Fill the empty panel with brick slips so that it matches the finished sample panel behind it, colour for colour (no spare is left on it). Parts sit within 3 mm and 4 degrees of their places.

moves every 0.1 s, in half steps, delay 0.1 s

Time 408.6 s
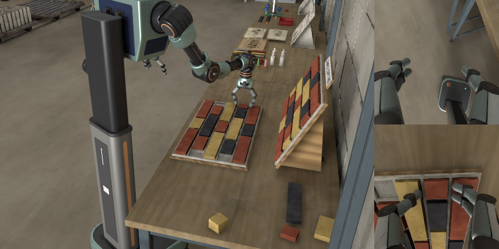C528 R578722717501600499597499475061t500461645i512539646m488539646e525654658 L461697771519591536579507440102t500560646i512441647m488441647e391669703

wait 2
R498482496t500498500i500502500m500502500
R498468492
R495464474
R489472449500498500500
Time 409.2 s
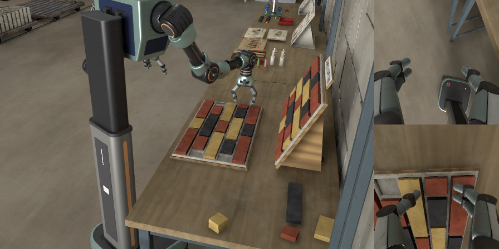C528 R578718716501600499597499475064t500459645i512540646m488540646e524655658 L461697771519591536579507440102t500560646i512441647m488441647e391669703

R482484419500494500500
R478494398500490500500
R477498388499486502500
R477500385499484502500
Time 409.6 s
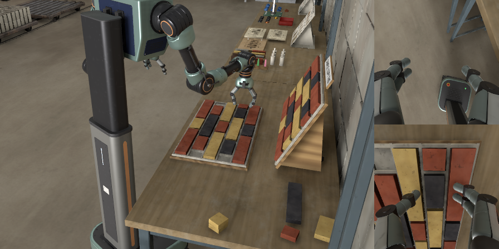C528 R574715699502600500598498480065t500458645i512541646m488540646e519663645 L461697771519591536579507440102t500560646i512441647m488441647e391669703

R479500389500486500500
R479502389500486500500
R479500389499484502500
R479500389499484502500
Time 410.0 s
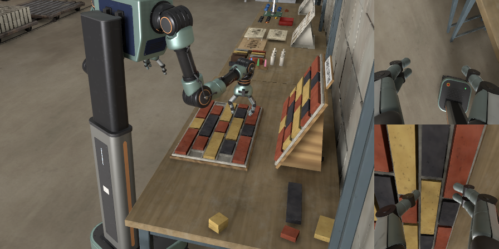C528 R570715675502600500600498491065t500458645i512541646m488540646e515668622 L461697771519591536579507440102t500560646i512441647m488441647e391669703

R480500387499484502500
R481500390500484500500
R482498402500484500500
R482498421500486500500
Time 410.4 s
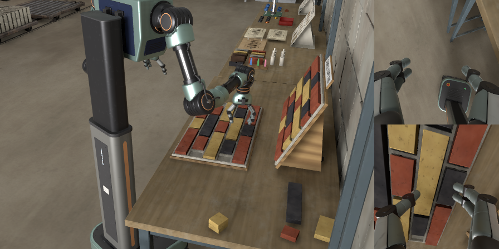C528 R566715652502600500600498503065t500458645i512541646m488541646e516664594 L461697771519591536579507440102t500560646i512441647m488441647e391669703

R484498441499488502500
R489498460499490502500
R494498482500494500500
R497498493500496500500
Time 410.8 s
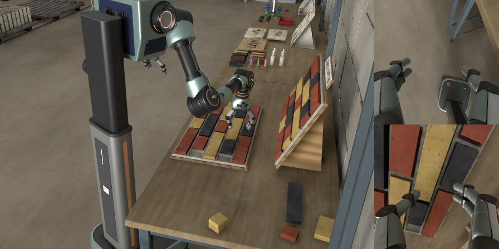C528 R564715641501600499599499511065t500458645i512541646m488541646e520654576 L461697771519591536579507440102t500560646i512441647m488441647e391669703

hold
hold
hold
B502498494
B504495482
